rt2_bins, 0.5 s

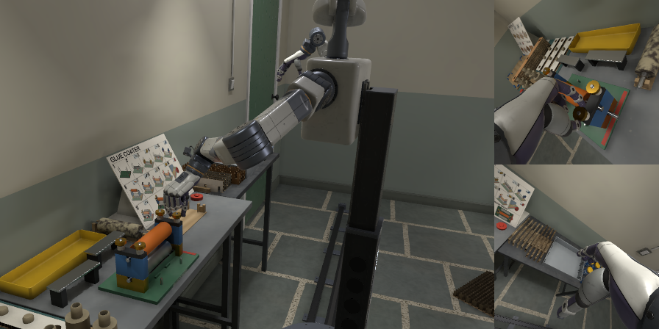R 340 -423 515, 0 0 -100, 100 0 0, 96, tips 15 -12 123, 21 106 124, 4 106 125, -13 107 122, -28 104 102. L 419 419 161, 0 0 -100, -49 -87 0, 6, tips 3 -31 124, 27 -60 125, 7 -45 69, -10 -42 62, -21 -40 56. Base. Camera -241 1412 701, 37 -88 -30, -91 -40 4

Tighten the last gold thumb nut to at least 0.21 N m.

0 128 128 128 128 128 128 0 128 128 128 128 128 128 128 128 128 128 128 128 128 128 128 128 128 128 128 128 128 221 125 145 130 131 113 131 128 128 128 128 128 128 128 128 128 128 128 128
